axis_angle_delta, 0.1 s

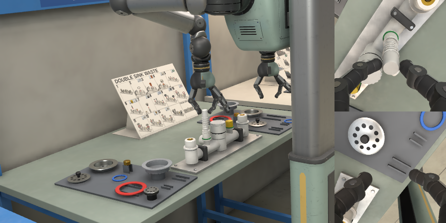R 268 -361 153, 0 0 -100, -82 -57 0, 46, tips 0 -32 145, 23 102 129, 0 31 147, -23 101 131. L 287 77 193, 0 0 -100, 83 56 0, 21, tips 0 20 145, 23 -84 142, 0 -18 147, -23 -84 142. Base. Camera -762 1426 641, 65 -71 -25, -75 -66 -9

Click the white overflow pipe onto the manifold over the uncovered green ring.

right position: 0.0 0.0 0.0; rotation: -0.99 0.13 0.06 0.1; gripper: 4.6; index: 0.0 0.0 0.0; middle: 0.0 0.0 0.0; ring: 0.0 0.3 -0.3
left position: 0.0 -0.1 0.1; gripper: 2.2; thumb: 0.0 0.1 0.0; index: 0.0 0.1 0.1; middle: 0.0 -0.1 0.0; ring: 0.0 0.1 0.1
base: 0.0 0.0 0.0
